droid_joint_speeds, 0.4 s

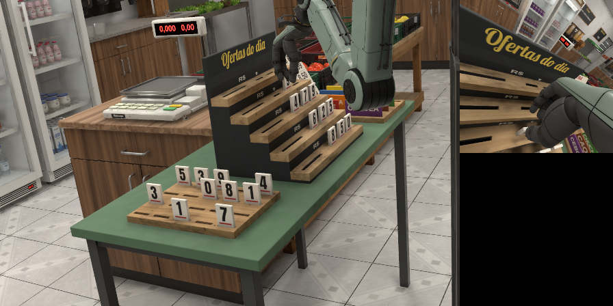R joints 58 5 127 7 -94 -5, 370 -379 1025, 4 0 -100, 65 -76 3, 28, tips 19 33 149, 31 80 151, 8 80 150, -14 48 80. Torso joints 739. Base. Camera 19 1319 1391, 30 -90 -32, -95 -27 -13

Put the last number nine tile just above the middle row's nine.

[-0.74, -0.23, 0.23, -0.75, -0.04, 0.90, 0.76, 0.000, 0.000, 0.000, 0.000, 0.000, 0.000, 0.000, 0.000, 0.000, 0.000, 0.000, 0.000, 0.000, 0.000, 0.000, 0.000]
